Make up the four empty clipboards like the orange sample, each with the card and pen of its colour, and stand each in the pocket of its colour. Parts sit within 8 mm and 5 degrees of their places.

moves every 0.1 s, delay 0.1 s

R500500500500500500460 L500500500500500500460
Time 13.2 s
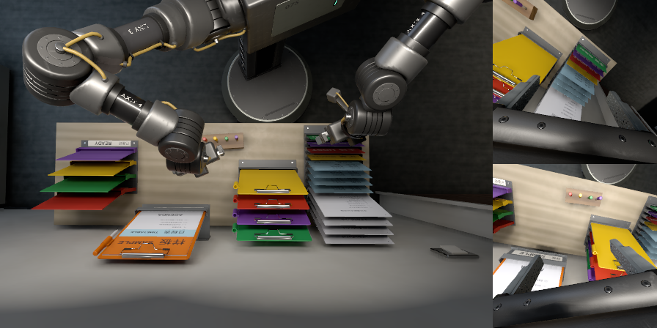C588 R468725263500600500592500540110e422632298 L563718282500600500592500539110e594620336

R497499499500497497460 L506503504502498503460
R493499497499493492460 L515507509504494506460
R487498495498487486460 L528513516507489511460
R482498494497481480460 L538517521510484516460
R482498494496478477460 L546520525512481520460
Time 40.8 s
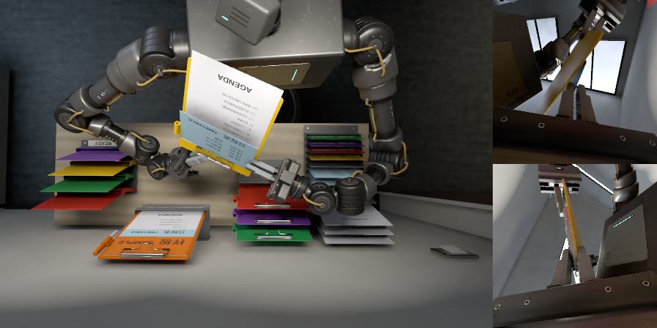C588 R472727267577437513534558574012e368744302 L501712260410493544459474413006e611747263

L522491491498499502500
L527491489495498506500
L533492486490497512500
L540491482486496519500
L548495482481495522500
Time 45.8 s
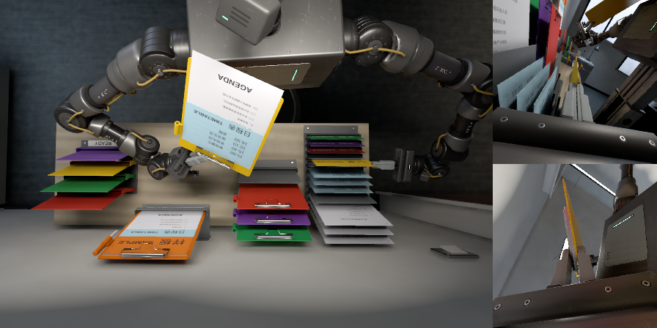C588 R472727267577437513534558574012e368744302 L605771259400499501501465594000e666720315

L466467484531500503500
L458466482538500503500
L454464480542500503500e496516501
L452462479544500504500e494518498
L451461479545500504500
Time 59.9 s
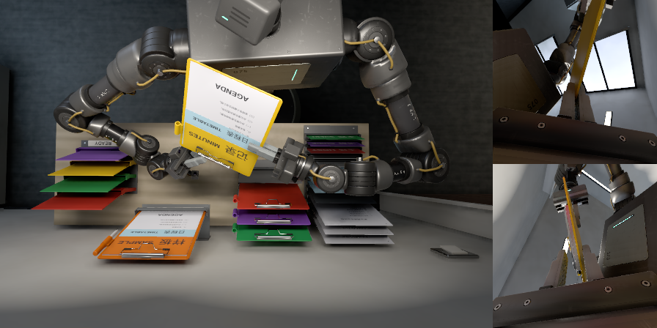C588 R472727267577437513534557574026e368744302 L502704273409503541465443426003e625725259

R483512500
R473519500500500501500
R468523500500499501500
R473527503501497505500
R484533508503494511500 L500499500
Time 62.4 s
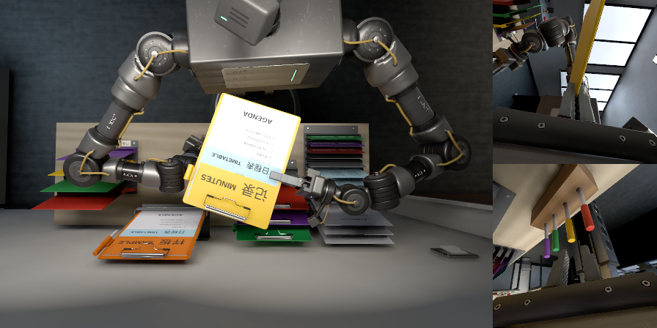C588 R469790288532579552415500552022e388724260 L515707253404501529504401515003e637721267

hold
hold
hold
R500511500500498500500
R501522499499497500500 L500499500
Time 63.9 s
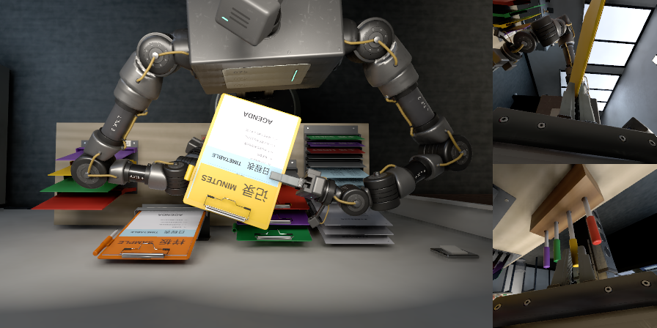C588 R470791287529580552412501547011e390724258 L515707252404500529504401515003e637721267

R494458503503503497500 L490506503495500502500
R487465505505506495500 L478514505490499503500
R476475507509511491500 L467520507485498505500
R467485510513516487500 L462523508483498505500
R460490512516520484500 L460525509482498505500
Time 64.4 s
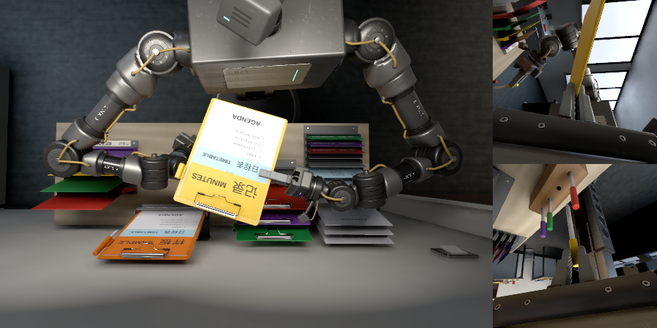C588 R461776290546569556420505560011e372715273 L504714254404501526508406534003e630726263

R457491512516522483500 L461525509481498505500
R456491511516522483500 L463525508481498505500
R456490510516522483500 L463526508481498505500
R456488508516523484500 L463525508482498505500
R454485506516524485500 L462525508482498506500e468521495
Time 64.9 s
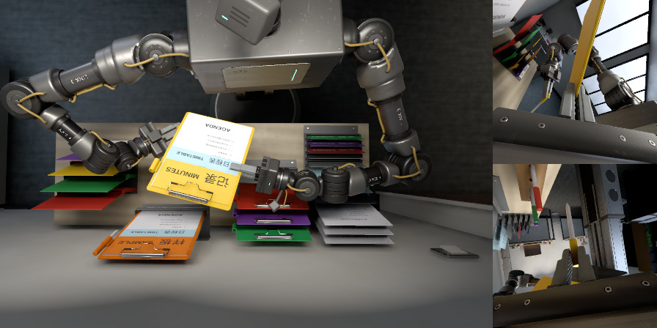C588 R439771295582535545451504587011e354706310 L485728259402502522512424564003e614736258

R452479504515525488500 L462525508481498506500
R451472501514527491500 L462526508481497505500
R452462496512528497500e500462564 L462525509481497505500
R456455492510527502500 L463524509481498505500
R463448487507525509500 L463525509481498505500
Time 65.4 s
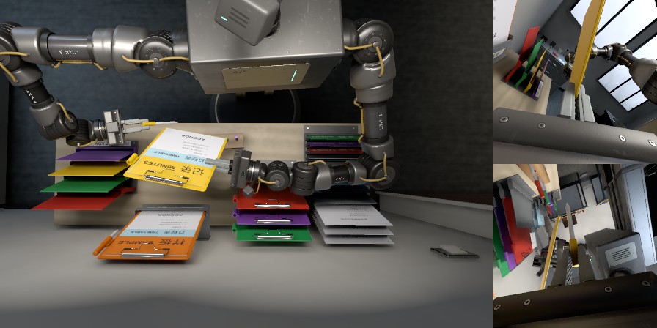C588 R413753294598521503500485599011e353689341 L463742263401501517515454587003e596746257

R470445484506522514500 L465523508482498505500
R474443480505520518500 L469521507484498505500
R477442478505518520500 L477515505488498504500
R478443476505515521500 L488508502494499503500
R476444474507513521500 L496502500498500501500
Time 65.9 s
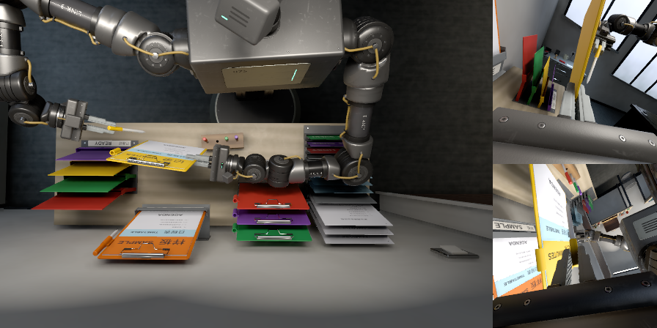C588 R400727285584549479534483593011e362675366 L451750266401499514514474595003e583753260

R475446471509511520500
R475449470511508519500 L501499499500500501500
R478456470512505516500e505453455
R482464472512503513500e508455450 L501499500
R488471474511502511500e513457451
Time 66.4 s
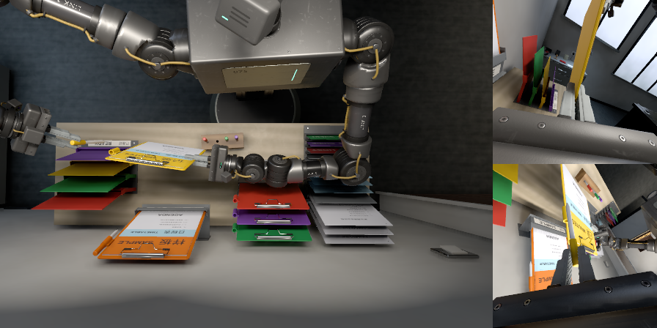C588 R387701270561577482552479583011e366653350 L451751266401499514514474596003e583753260

R496480477509501509500
R506490480506501506500
R514500485
R515505490
R509505496
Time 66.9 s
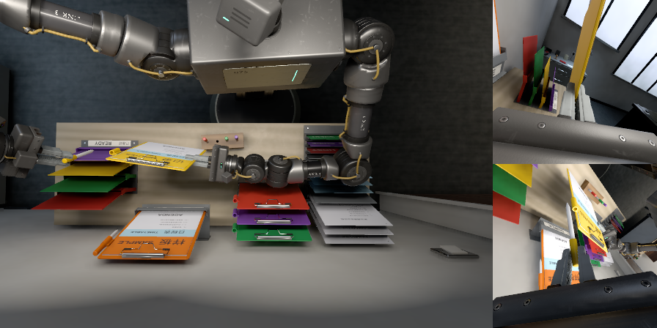C588 R391699262555583488554476581011e369644337 L451751266401499514514474596003e583753260

hold
hold
hold
hold
hold
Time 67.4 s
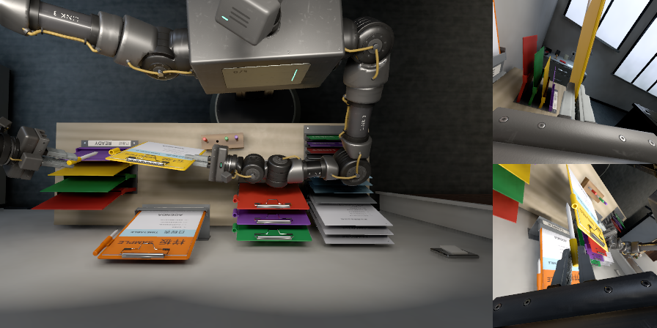C588 R392699262555583487554476581011e368645337 L451750266401499514514474596003e583753260

R510502500
R519503499
R522505500
R517506501
R509509502500500501500
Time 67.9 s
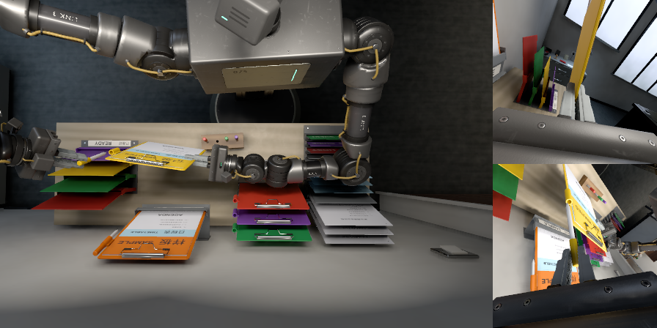C588 R399701261555583487554477581011e365650337 L451750266401499514514474596003e583753260

R504512503
R501513503501499500500
R501513504
R501519505
R502526507
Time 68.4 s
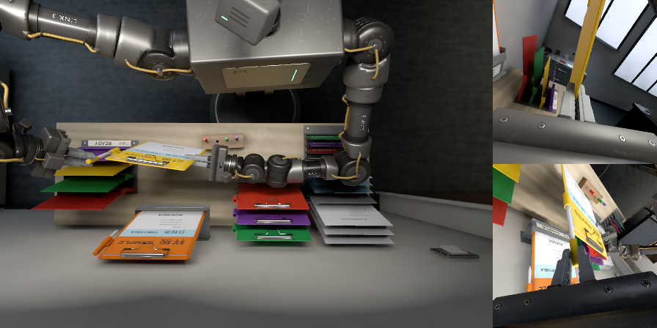C588 R400708263555583488554476581011e362655338 L451751266401499514514474596003e583753260

R501532510
R501535511
R501531509
R502524506
R502516504
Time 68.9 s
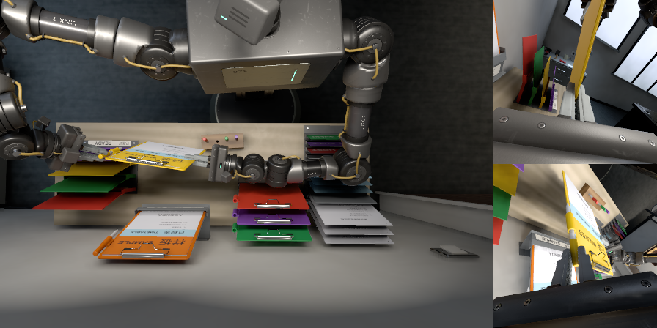C588 R400724267555583489554476581011e358666341 L451750266401499514514474596003e583753260

R502511504
R501506503
hold
hold
hold
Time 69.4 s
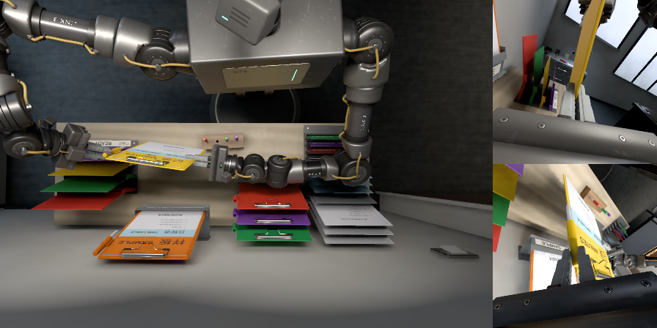C588 R401727268554583488554476581011e358667342 L451751266401500514514474596003e583753259

hold
R501500500500500500512
hold
hold
hold
R501499500500498502500
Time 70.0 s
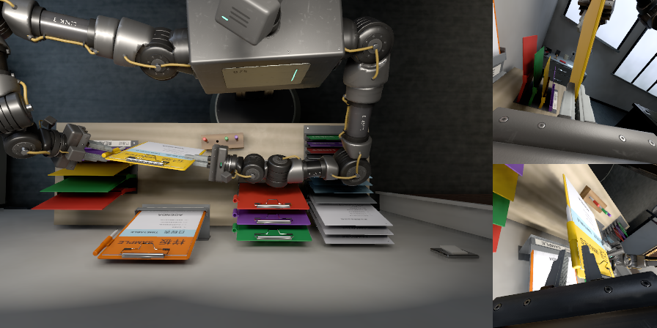C588 R401727268555583489554476581023e358667341 L451750266401499514514474596003e583753260

R503499500502493505500
R505498499504488508500
R506498498505483511500e505482462
R507498498505480513500e513469459
R508497498506477514500
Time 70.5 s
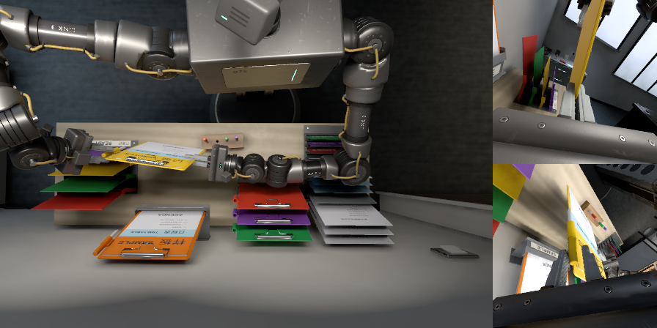C588 R402726267542590505538478590023e360659328 L451751266401499514514474596003e583753260

R509496498507476516500
R509498498507479517500
R507499498506483517500
R502500498504489515500e527477472
R499500499502494512489
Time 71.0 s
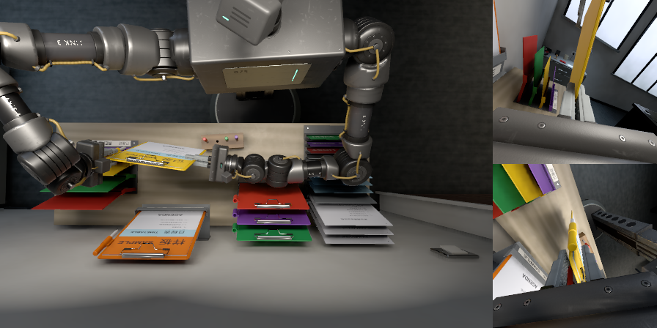C588 R406725266510596525514474596023e378637307 L451751266401499514514474596003e583753260

hold
R498499501500500502500
hold
hold
R499500500
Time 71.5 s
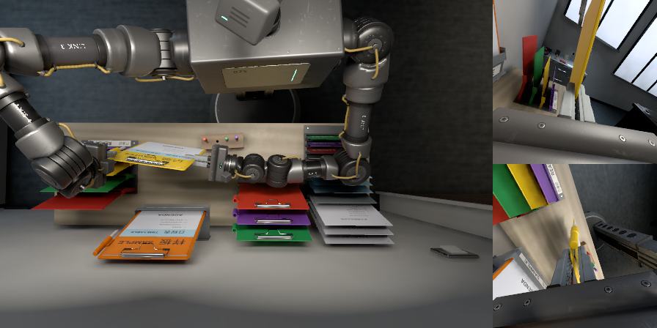C588 R405725266504597525513474596012e380635305 L451750266401499514514474596003e583753260

R496501500
R494501500
R494500500
hold
R499499500500500501487
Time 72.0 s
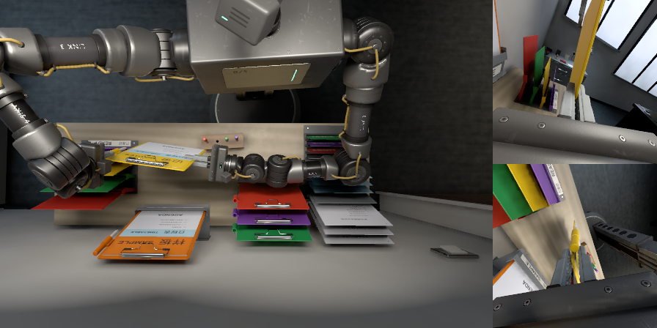C588 R403726266505597525514474596012e379636305 L451751266401500514513474596003e583753260

hold
hold
hold
hold
hold
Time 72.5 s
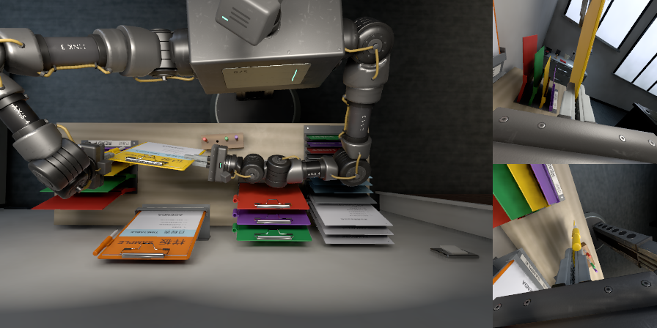C588 R403726266505596526513474596003e380636305 L450750266401500514514474596003e582753259

L502499500501500502519
hold
hold
hold
L501501501500500501500
hold
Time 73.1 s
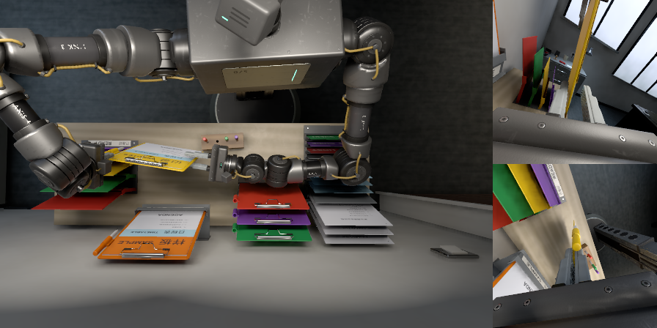C588 R403726266503597525514475596003e380635305 L451750266401498514514474596022e583754260

R495499501 L508500500
R485500502 L521500497
R480500498499499498500 L535501495500500500492
R483499489498498496500 L544501494500499500500
R490499478497496494500 L548502493500499499500
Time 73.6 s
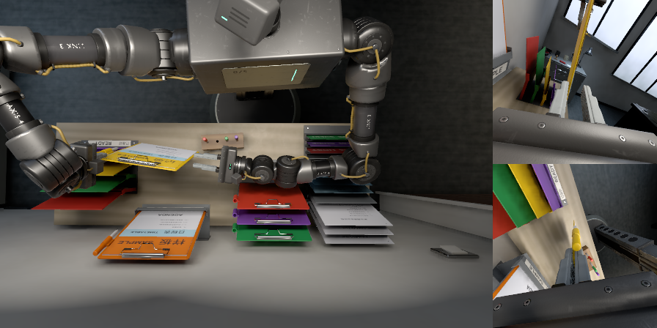C588 R395726264506597524511476596003e378637306 L465751264401499513513474596014e595753261

R498501467496495493500 L549503493500499499500e547490509
R496502464496494493500 L549504492500498499500e547489511
R487502468496495494500 L549504492
R473502478497497496500 L549504492500498499500
R459502488498498498500 L548503493
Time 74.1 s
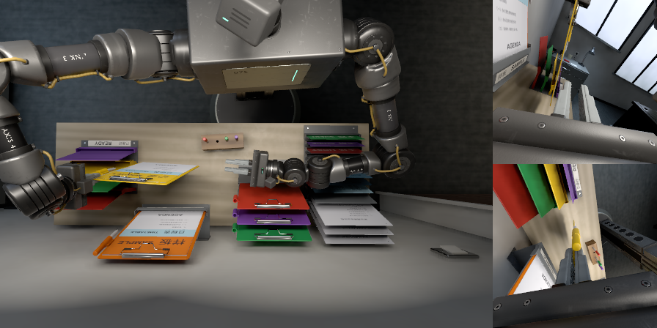C588 R388727249513597519501481598003e379639298 L490753259400501510509474596014e619748268

R449503496499499500500 L548503494500498499500
R445504498 L547503493500498499500
R444505499500500501500 L548504492500498499500
R443505500501500501500 L549504491499498499500
R444505500501500502500 L549504492e534481524
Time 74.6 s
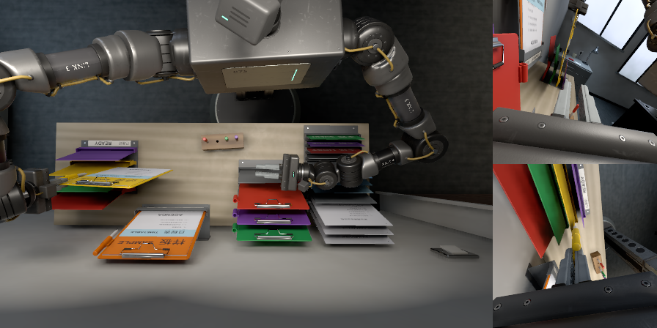C588 R360730248512597519501481598003e380642292 L514755255400503506505474597014e639741279

R444506500500500502500 L549504493500498500500e531480524
R447508500500500502500 L549504492500498499500e529481525
R453511500501500501500 L548504492500498499500e526483525
R459514499 L549503492500498499500
R462518498502501500500 L549504492500498499500
